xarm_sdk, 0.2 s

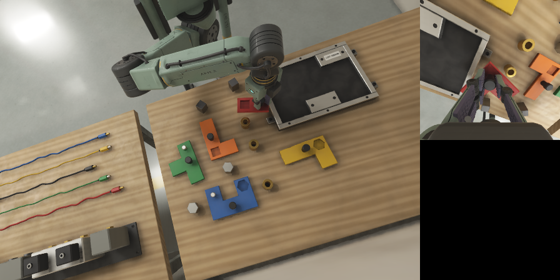R 598 61 109, 0 0 -100, 34 -94 0, 20. Base. Camera 875 -111 769, -33 -3 -94, 38 91 -16
arm.set_servo_cartesian([598.3, 61.5, 108.9, -179.9, -0.3, 20.1])
arm.set_gripper_position(143)
base.move(0.0, 0.0, 0.0)

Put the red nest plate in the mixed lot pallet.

arm.set_servo_cartesian([614.6, 100.1, 109.1, -179.9, -0.5, 28.2])
arm.set_gripper_position(0)
